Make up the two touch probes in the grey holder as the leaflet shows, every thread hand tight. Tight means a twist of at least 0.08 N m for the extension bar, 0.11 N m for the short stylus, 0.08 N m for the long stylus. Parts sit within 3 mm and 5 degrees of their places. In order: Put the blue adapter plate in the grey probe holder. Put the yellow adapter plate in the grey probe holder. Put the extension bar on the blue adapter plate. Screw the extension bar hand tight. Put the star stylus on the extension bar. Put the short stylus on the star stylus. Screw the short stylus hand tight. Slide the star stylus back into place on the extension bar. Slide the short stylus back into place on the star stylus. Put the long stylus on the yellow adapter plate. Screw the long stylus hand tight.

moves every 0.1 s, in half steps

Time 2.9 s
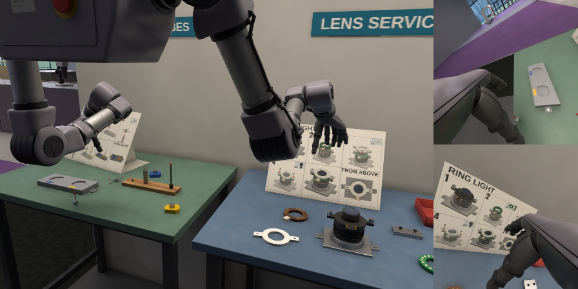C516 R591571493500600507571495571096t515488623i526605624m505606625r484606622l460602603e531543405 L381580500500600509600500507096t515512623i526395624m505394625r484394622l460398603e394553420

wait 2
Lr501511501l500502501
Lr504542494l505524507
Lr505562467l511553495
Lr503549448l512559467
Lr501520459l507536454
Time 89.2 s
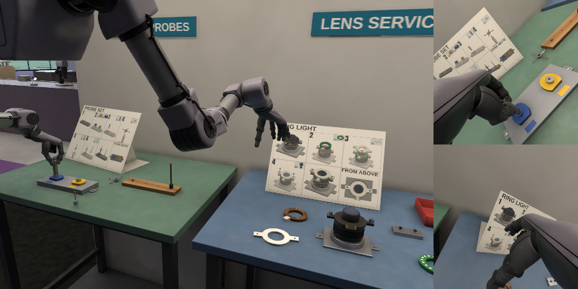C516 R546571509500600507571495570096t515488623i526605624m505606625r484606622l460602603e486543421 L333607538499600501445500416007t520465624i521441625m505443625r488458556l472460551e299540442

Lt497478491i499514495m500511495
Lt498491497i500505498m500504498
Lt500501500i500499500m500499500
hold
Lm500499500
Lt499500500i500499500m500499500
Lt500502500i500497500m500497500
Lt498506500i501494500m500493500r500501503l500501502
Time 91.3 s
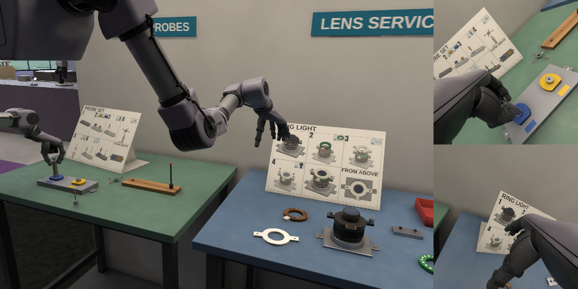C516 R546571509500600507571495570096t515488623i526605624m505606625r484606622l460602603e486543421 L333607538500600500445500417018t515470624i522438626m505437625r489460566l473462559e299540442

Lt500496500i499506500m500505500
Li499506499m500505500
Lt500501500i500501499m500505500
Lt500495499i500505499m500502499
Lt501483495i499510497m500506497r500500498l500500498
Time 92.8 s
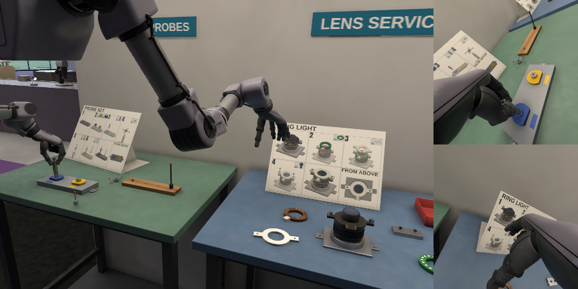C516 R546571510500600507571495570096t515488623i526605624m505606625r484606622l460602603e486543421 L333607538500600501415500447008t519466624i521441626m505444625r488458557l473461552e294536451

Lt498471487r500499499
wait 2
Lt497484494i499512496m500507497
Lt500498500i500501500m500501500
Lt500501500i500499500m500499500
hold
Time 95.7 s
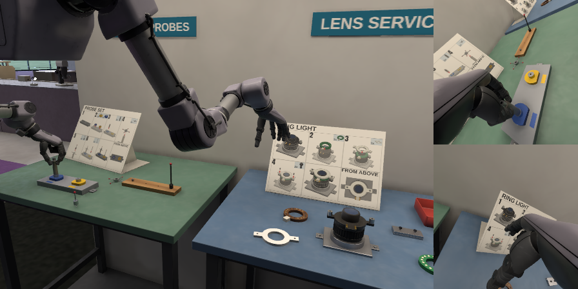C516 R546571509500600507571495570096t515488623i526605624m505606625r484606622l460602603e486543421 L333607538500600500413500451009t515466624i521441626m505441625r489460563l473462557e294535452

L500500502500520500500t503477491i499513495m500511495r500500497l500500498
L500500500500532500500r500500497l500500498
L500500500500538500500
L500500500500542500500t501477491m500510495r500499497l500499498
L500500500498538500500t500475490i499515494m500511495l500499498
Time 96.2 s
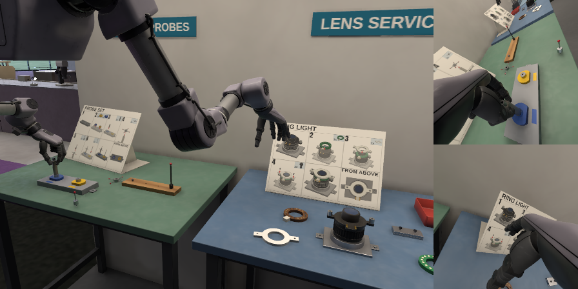C516 R546571509500600507571495570096t515488623i526605624m505606625r484606622l460602603e486543421 L332607538500600501404500473009t518466624i521441626m505443625r489460559l473462554e296535459

L500500500498528500500t500472488i499517493m500512494r500499498l500499498
L500500500500518500500t499471487r500499498l500499498
L500500498t498471487i499518493r500499499
Lr500499499l500499499
Lt497472487r500499499
hold
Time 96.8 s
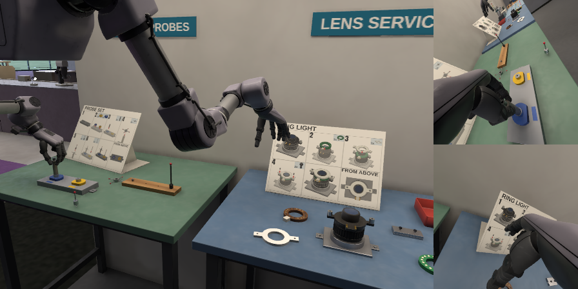C516 R546571509500600507571495570096t515488623i526605624m505606625r484606622l460602603e486543421 L333607538500600501400501491008t519465624i522441626m505443625r488457555l472460551e298536462

Lt497484494i499510496m500507496
Lt500499500i500501500m500501500r500501501
Lt500501500i500499500m500499500
hold
Lt499500500i500499500m500499500
Lt499500500i500499500m500499500
Lt500504500i500496500m500496500
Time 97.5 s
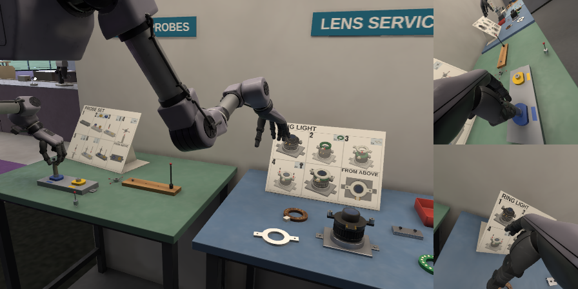C516 R546571509500600507571495570096t515488623i526605624m505606625r484606622l460602603e486543421 L332607538500600501400500491013t519468624i522439626m505441625r488458556l472460551e298536462

Lt498508499i501493499m500491499r500501504l500502504
Lt497507500m500491500r500501505l501502505
Lt496503500i500497500m500496500r500502506l501502505
Lr500501505l500500504
Lr500500504l500500503
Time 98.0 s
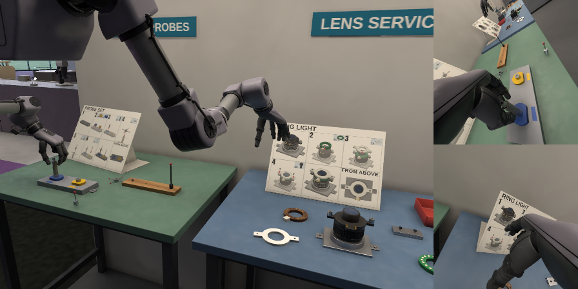C516 R546571509500600507571495570096t515488623i526605624m505606625r484606622l460602603e486543421 L333607538500600501400500491027t515474624i522432626m505432625r489460564l473462558e298536462

Ll500500502
hold
Lr500500501l500500501
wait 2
Lt500498500i500505499m500502500
Lt500496500i499507499m500504500
Lt500496500m500504500
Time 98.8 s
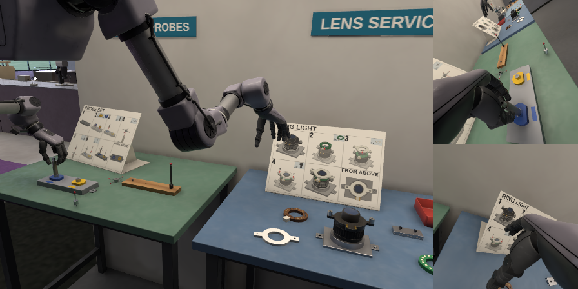C516 R546571509500600507571495570096t515488623i526605624m505606625r484606622l460602603e486543421 L333607538500600501400500491020t515472624i522438625m505435625r489460566l473462560e298536462

Lt500496500i500504500m500504500
Lt500497500i500503500m500504500
Lt500497500i500503500m500504500
Lt500496500i500500501m500504500
Lt500501500i500499500m500504500
Lt500496499i500503499m500501499
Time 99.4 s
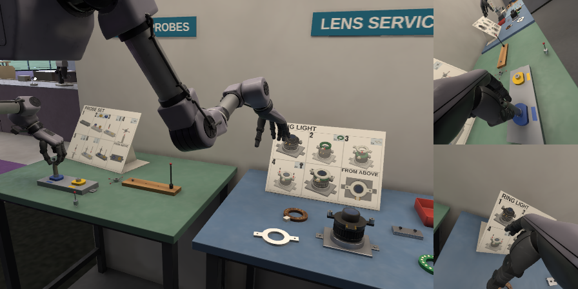C516 R546571509500600507571495570096t515488623i526605624m505606625r484606622l460602603e486543421 L333607538500600501400500491013t515469625i522440625m505441626r489460566l473462560e298536462

Lt501485495i499508497m500506497r500500498l500500498
Lt502477492i499511496m500509495r500500497
Lr500500497l500500497
L500500500500504500500i499511496m500510495r500500497
L500500500500510500500t502479492r500500497l500500498
L500500502500522500500i499512496r500500497l500500498
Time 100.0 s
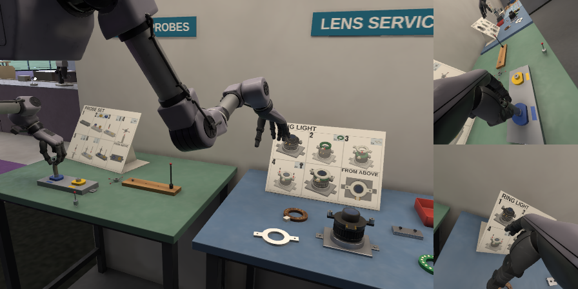C516 R546571509500600507571495570096t515488623i526605624m505606625r484606622l460602603e486543421 L332607538500600501400500493009t515466624i521441625m505442624r489460562l473462556e298536463

L500500502500534500500t503478492r500500497l500500498
L500500500498542500500t502475490i499514495m500512495r500499497l500500498
L500500500498544500500t502473488i499516494m500513494l500499498
L500500500500540500500t500473488r500499498l500499498
L500500500500530500500r500499498
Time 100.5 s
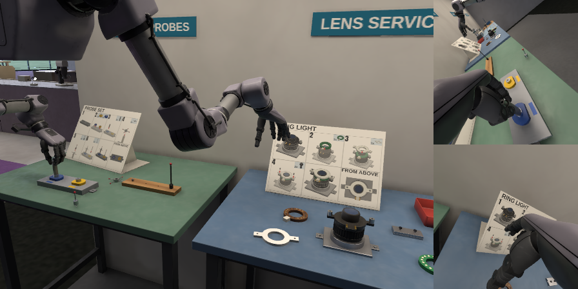C516 R546571509500600507571495570096t515488623i526605624m505606625r484606622l460602603e486543421 L332607538501600500404501528008t519465624i522440625m505443625r488459557l473462553e306537471

L500500498500520500500i499517493r500499499l500499499
L500500498498510500500
hold
Lt496473488m500511494r500499500l500499499
L500500498500500502500
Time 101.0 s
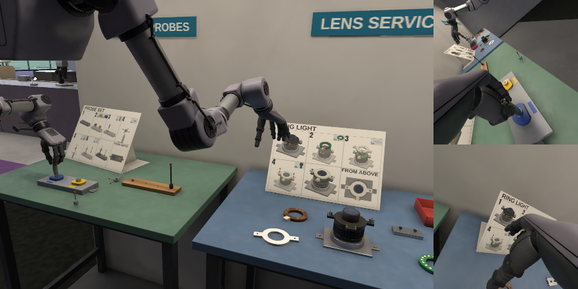C516 R546571510500600507571495570096t515488623i526605624m505606625r484606622l460602603e486543421 L332607538501600500407501537008t520465624i522440626m505443624r488458556l472460552e308537473

hold
Lt495474488
Lt496485495i499510497m500506497
Lt500499500i500501500m500501500
Lt500501500i500499500m500499500
hold
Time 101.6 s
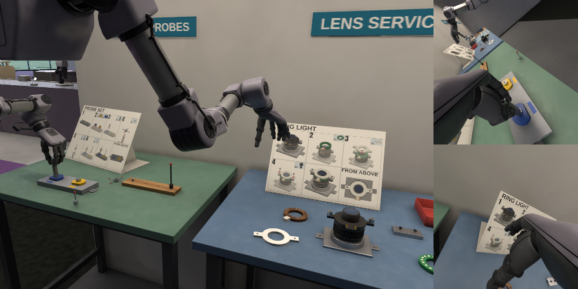C516 R546571509500600507571495570096t515488623i526605624m505606625r484606622l460602603e486543421 L332607538501600500407501536011t520467624i522439626m505442625r488457556l472460551e308538473

Lt500500499i500499500m500499500
Li500499500m500499500
Lt500503500i500496500m500495500
Lt497507500i501494499m500490500r500502504l500502504
Lt496507500m500490500r500501505l500501504
Lt496503501m500495501r500501505l500501505
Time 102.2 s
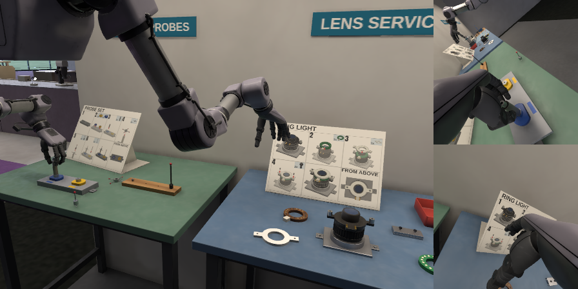C516 R546571509500600507571495570096t515488623i526605624m505606625r484606622l460602603e486543421 L332607538501600500407501537027t517474624i522433625m505432625r488458560l473461555e308538473

Lm500500501r500501505l500501505
Lt499499500r500501504
Lm500501500r500501503
Ll500500501
Lr500500501
L500494500r500500501
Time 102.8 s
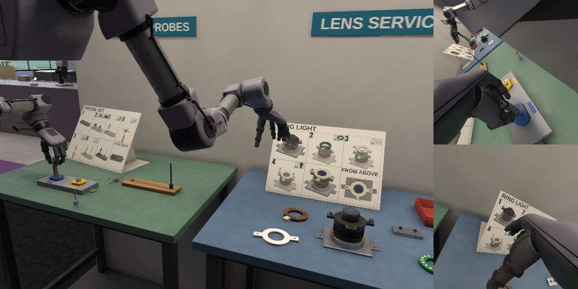C516 R546571509500600507571495570096t515488623i526605624m505606625r484606622l460602603e486543421 L332607538501600500407501537026t515474624i522432625m505433626r489460566l473462559e308538473

L500482500
L498466500
L498456500
L500456500
L500464500
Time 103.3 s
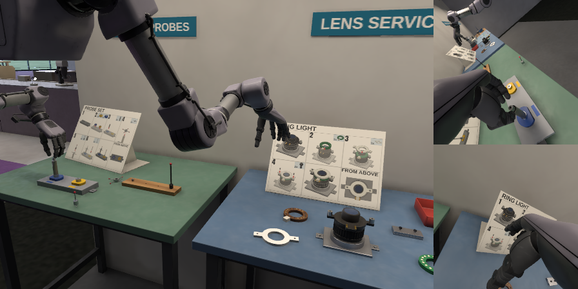C516 R546571509500600507571495570096t515488623i526605624m505606625r484606622l460602603e486543421 L332597538500600500407500537026t515474624i522432625m505433626r489460566l473462559e303535472

L500478500
hold
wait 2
Lt499501501i500499501
Lt499508502i501491503m500506496
Lt499521502i502478503m500521478
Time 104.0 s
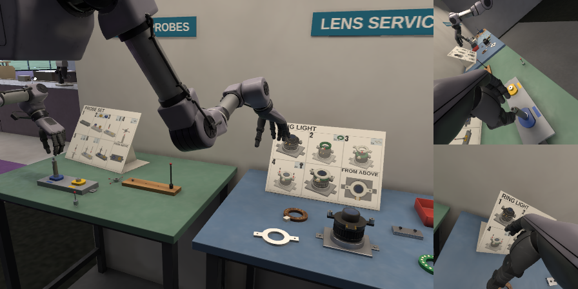C516 R546571509500600507571495570096t515488623i526605624m505606625r484606622l460602603e486543421 L332595538501600500407501537027t515475625i522431626m505433625r489460566l473462559e301534472

Lt500531499i503470499m500523461
Lt501529497i503475497m500514459
Lm500503474
Li501494498m500500489
Lm500500496
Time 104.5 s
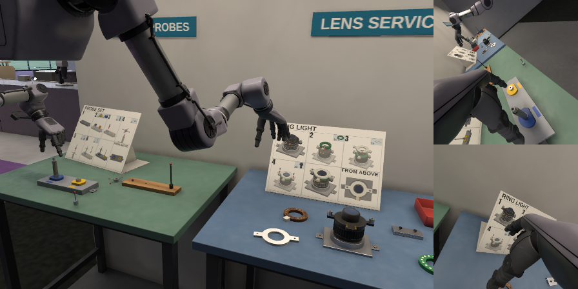C516 R546571509500600507571495570096t515488623i526605624m505606625r484606622l460602603e486543421 L332595538501600500407501537069t515511623i526396625m505457576r489460566l473462559e301534472

Li500499500
L504496500t500498500i500504501
L514488502502496500500i499507502
L528488504508492500500t500489503i499516503m500500498r500500498l500500499
L542496504516488500500t500495501i500503500m500499500r500501500l500500501
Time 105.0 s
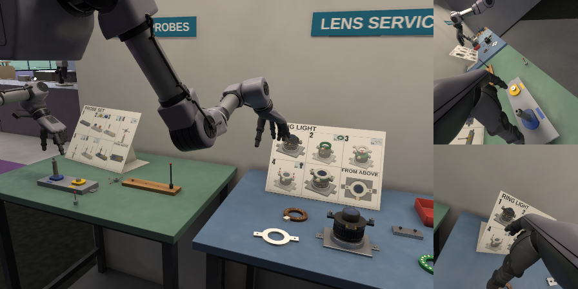C516 R546571509500600507571495570096t515488623i526605624m505606625r484606622l460602603e486543421 L335594539500600502406499534062t515508624i525404627m505457574r489460566l473462559e301535471

L554508504526484498500t500494500i500501499m500500501r500500501l500500501
L566516504540480496500t500499499i500499498m500500501r500500501
L576524504542478492500t500496499i500504499
L592532508538474484500t500495500i500505500
L604542515524472478500t499493500i499507500
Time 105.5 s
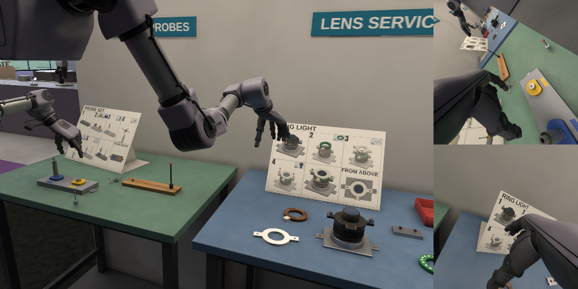C516 R546572509500600507571495570096t515488623i526605624m505606625r484606622l460602603e486543421 L354598541503595532401498515051t516499624i525409625m505457574r489460566l473462560e308543456

L608548517510470478500t499491500i499506500
L606550521490470482500t500490500i499507500
L600550522468472492500t500489500i499508500
L590546524456476500500t500489500i499510500
L576542520458480506500t500491500i499511500
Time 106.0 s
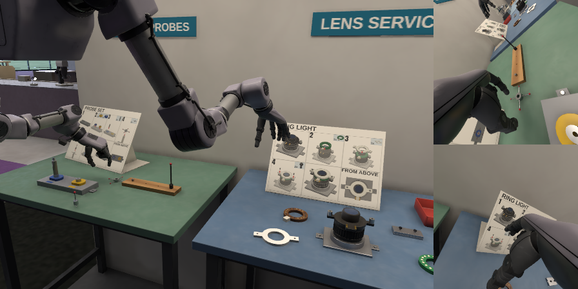C516 R546571509500600507571495570096t515488623i526605624m505606625r484606622l460602603e486543421 L380611546506598519401508488030t515484624i523421625m505457574r489460566l473462560e337551460

L562540512466482510500t500493500i499505500
L552540508476486508500t500499500i499504500
L538536506488490504500t500498500i500503500
L520530504496494502500t500496499i499506499m500500499l500500499
L510520502500496502500t501500500i500501500m500499500
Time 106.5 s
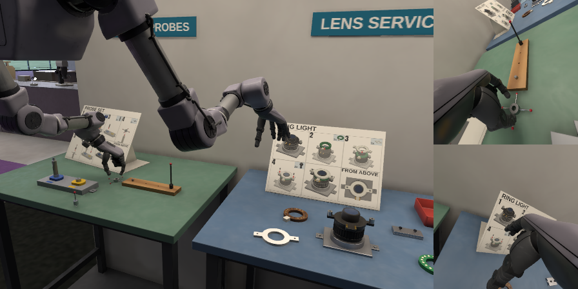C516 R546571509500600507571495570096t515488623i526605624m505606625r484606622l460602603e486543421 L392621548500600500403500476019t515478624i522431625m505457574r489460566l473462560e353548471

L504508500t500497500i500502500m500499500
L500502500500500500500t500501501i500498501m500500501
Lm500501500
Lt500501500i500499500
hold
hold
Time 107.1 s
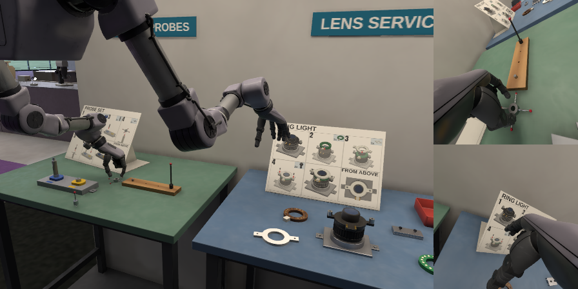C516 R546571509500600507571495570096t515488623i526605624m505606625r484606622l460602603e486543421 L392622548500600500403500476019t515477624i523430626m505457574r489460566l473462559e353547471

L500504500
L500508500
L502510500
L502508502
L500508502
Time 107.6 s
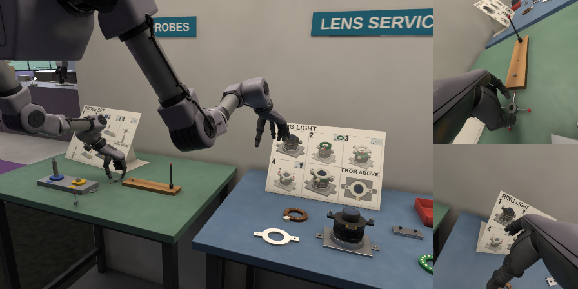C516 R546571509500600507571495570096t515488623i526605624m505606625r484606622l460602603e486543421 L392624548500600500403500476019t515477624i523430626m505457574r489460566l473462559e354547472

L500508502
L500510500
L500510500
L500508500
L500508500
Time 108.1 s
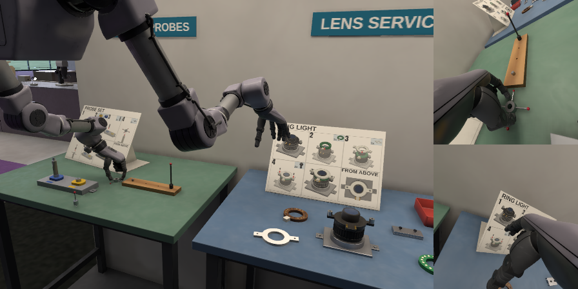C516 R546571509500600507571495570096t515488623i526605624m505606625r484606622l460602603e486543421 L392627548500600500403500476019t515477624i523430626m505457574r489460566l473462559e354546473

L500508500
L500506500
hold
L500504498
hold
L500500500
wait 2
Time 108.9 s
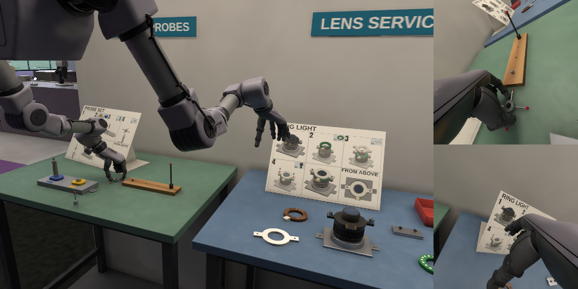C516 R546571509500600507571495570096t515488623i526605624m505606625r484606622l460602603e486543421 L392628548500600500403500476019t515477624i523430625m505457574r489460566l473462559e354546474

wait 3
L500498498
Lt500498500i500501500
Lt500495500i500504500
Lt500495500i500504500
Lt500495500i500505500
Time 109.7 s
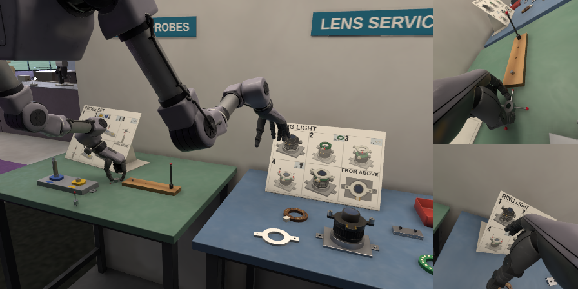C516 R546571509500600507571495570096t515488623i526605624m505606625r484606622l460602603e486543421 L392628548500600500403500476014t515474624i522433625m505457574r489460566l473462559e354546473

Lt500496500i500505500
Lt500496500i500505500
Lt500499500i500501500
Lt500494498i499505498m500500499r500500499
Lt501489496i499510496m500500497r500500497l500500497
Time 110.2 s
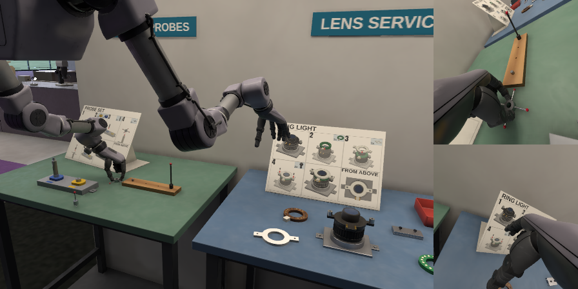C516 R546571509500600507571495570096t515488623i526605624m505606625r484606622l460602603e486543421 L392628548500600500403500476009t515471625i522436626m505457574r489460566l473462559e354546473

Lt502486496i499514495
Lm500500497r500500497
Lt502492498i499509497m500500497r500500497l500500498
Lt502495499i500505499m500500497r500500497l500500498
Lm500500497r500500497l500500498
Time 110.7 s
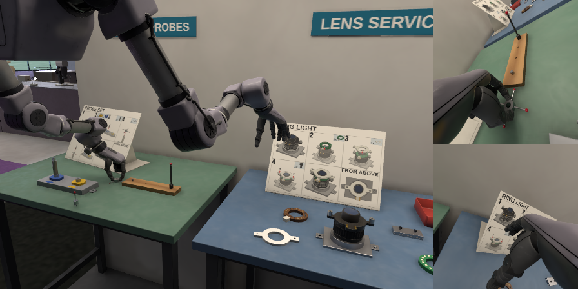C516 R546571509500600507571495570096t515488623i526605624m505606625r484606622l460602603e486543421 L392628548500600500403500476007t515470624i522437625m505457569r489460561l473462555e354546473

Lt501495499m500500497r500499498l500499498
L500496500r500499498
L498486500
L492472500500498500500
L476460498
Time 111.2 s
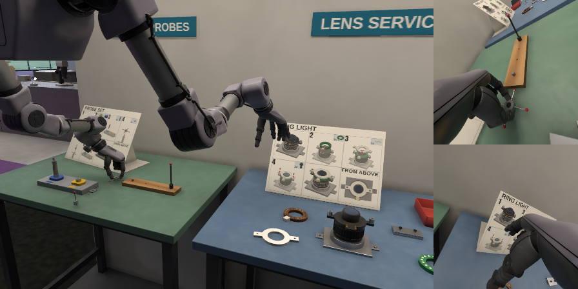C516 R546571509500600507571495570096t515488623i526605624m505606625r484606622l460602603e486543421 L392625548500600500403500475008t515470624i522437626m505457566r488459558l473461553e353547471

L458452494500498500500
L438446492500496500500t501494499i499506498m500499499r500499500l500499499
L422444488500494500500t501492498i499508497r500499499
L408442486500492498500t501491498i499509497m500499498l500499499
L396440483498492498500t502489497i499510497r500499498l500499499
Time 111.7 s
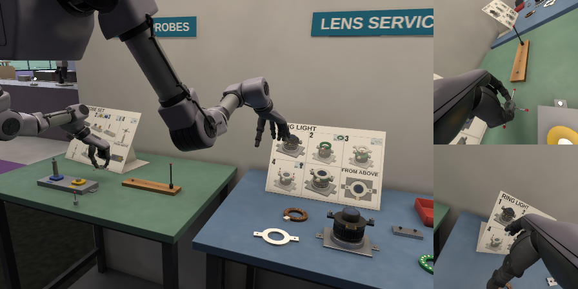C516 R546571509500600507571495570096t515488623i526605624m505606625r484606622l460602603e486543421 L375611545500600501404500471008t514470624i522438625m505456565r488458557l472460552e337550463

L390440485498492500500t503488496i499511496
L392446485498492500500t503487496i499513496m500500499l500500499
L394452485500492498500
L396460483500494498500
L406468486498494498500
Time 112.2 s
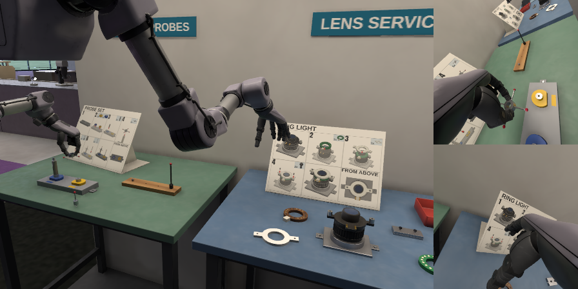C516 R546571509500600507571495570096t515488623i526605624m505606625r484606622l460602603e486543421 L347597541500600501407501465007t515469624i522438625m505455563r488457556l472460551e302540457

L422478490498494498500
L440492492t502490497i499511496
L454506494500496500500t502494499i499507498
L474516496t502495499i500505498r500500501
L490518498m500500501l500500501
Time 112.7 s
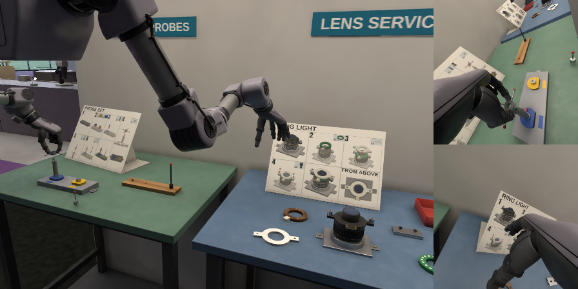C516 R546571509500600507571495570096t515488623i526605624m505606625r484606622l460602603e486543421 L333595539501600500408501461008t515470624i522438625m505455563r488457556l472460551e287529456

L500514498
Lm500500502r500501501
hold
hold
hold
L500500502500504500500
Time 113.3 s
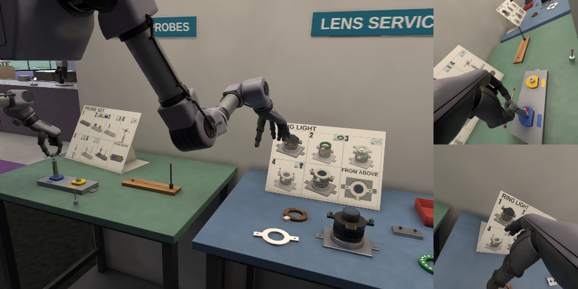C516 R546571509500600507571495570096t515488623i526605624m505606625r484606622l460602603e486543421 L332597539501600500408501461009t515470624i522437625m505455565r488458557l472460552e288530456

L500502502500508500500
L502502502500510500500
L502504500500510500500
hold
L500504500
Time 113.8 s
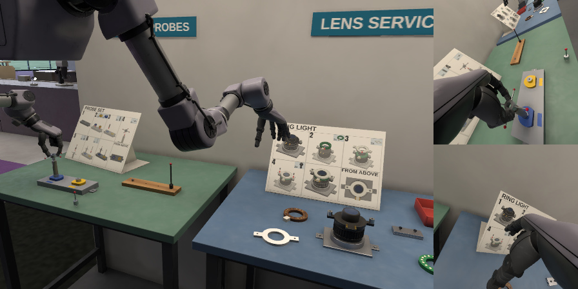C516 R546571509500600507571495570096t515488623i526605624m505606625r484606622l460602603e486543421 L332598539501600500405501467009t515470624i522437625m505455565r488458557l472460552e289531458

L500504500500502500500
L500506500
L500506500
L500504500
L500504500
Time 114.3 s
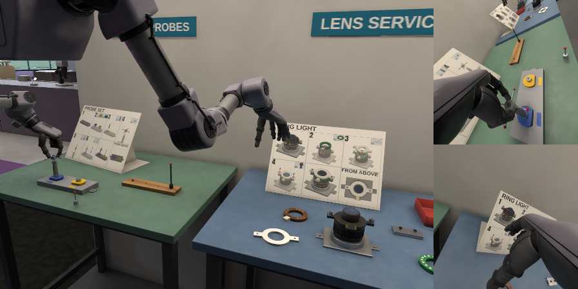C516 R546571509500600507571495570096t515488623i526605624m505606625r484606622l460602603e486543421 L332599539501600500405501468009t515470624i522437625m505455565r488458557l472460552e291531458

L500504500
L500506500
L500506500
L500504500
L500504500
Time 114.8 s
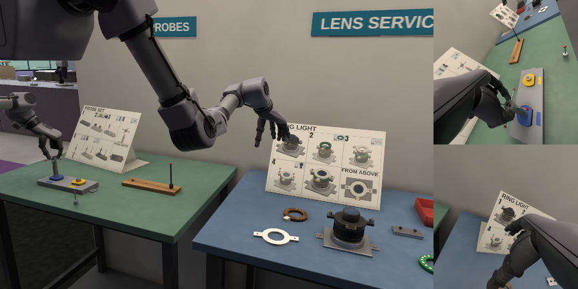C516 R546571509500600507571495570096t515488623i526605624m505606625r484606622l460602603e486543421 L332601539501600500405501468009t515470624i522437625m505455565r488458557l472460552e291532458

L500506500
L500506500
L500504500
L500504500
hold
L500500500t500494499l500501501
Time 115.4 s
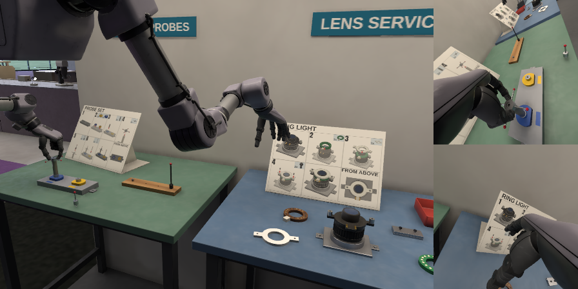C516 R546571509500600507571495570096t515488623i526605624m505606625r484606622l460602603e486543421 L332602539501600500405501468009t515470624i522438625m505455565r488458557l472460552e292533458

Lt500493498i499506498
Lm500500499r500499500
Lr500499499l500499499
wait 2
Lm500500499
Lt501497500i500503500
Lt500501500i500499500m500500501
Lm500500501
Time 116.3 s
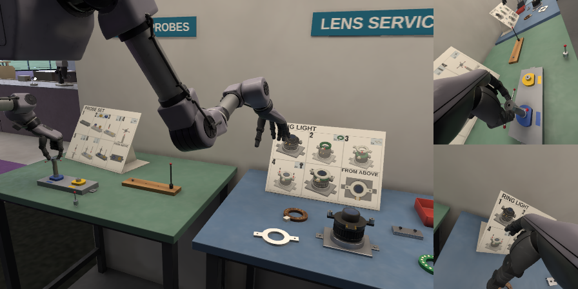C516 R546571509500600507571495570096t515488623i526605624m505606625r484606622l460602603e486543421 L332602539501600500405501468010t515471624i522437625m505455564r488457557l472460552e292533458

Lt500501500
Li500499500
Lt500502500i500498500
Lt500504500i500496500
Lm500500501r500501502l500501501
Lt500503500i500497500m500501505r500501505l500501504
Lm500500506r500502506l501502505
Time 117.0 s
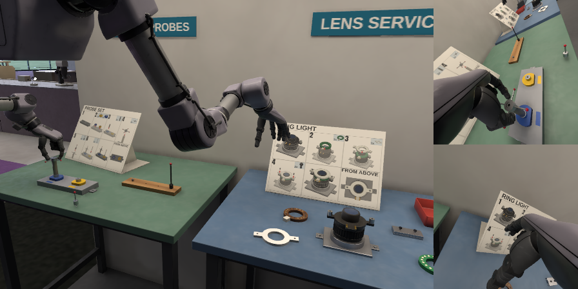C516 R546571509500600507571495570096t515488623i526605624m505606625r484606622l460602603e486543421 L332602539501600500405501468017t514476624i522432625m505456568r488458560l473461554e292533458

Li500498500m500500506r500501505l500502505
Lm500500505r500501504l500501504
hold
Lr500500502
Lr500500501
L500490500
